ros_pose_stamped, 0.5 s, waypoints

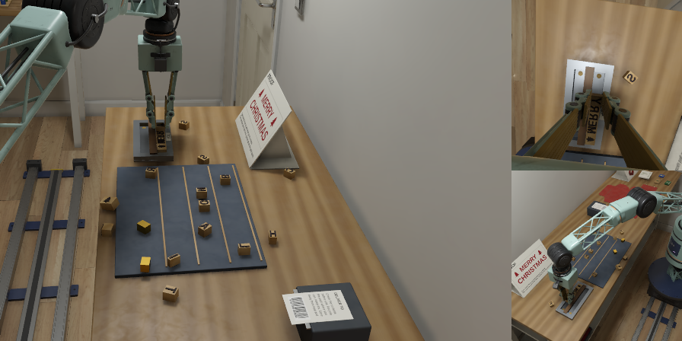R 1054 285 59, -1 0 -100, 64 -77 0, 24. Base. Camera -185 -690 820, 77 40 -51, 50 -86 7
pose: {position: {x: 1.0540, y: 0.2852, z: 0.0592}, orientation: {x: -0.939, y: -0.343, z: 0.003, w: 0.001}}
gripper: {position: 0.0242}
base: {forward: 0.0000, left: 0.0000, turn_left: 0.000}

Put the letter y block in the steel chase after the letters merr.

pose: {position: {x: 1.0497, y: 0.2834, z: 0.0503}, orientation: {x: -0.939, y: -0.343, z: -0.001, w: 0.001}}
gripper: {position: 0.0147}
base: {forward: 0.0003, left: 0.0003, turn_left: 0.000}
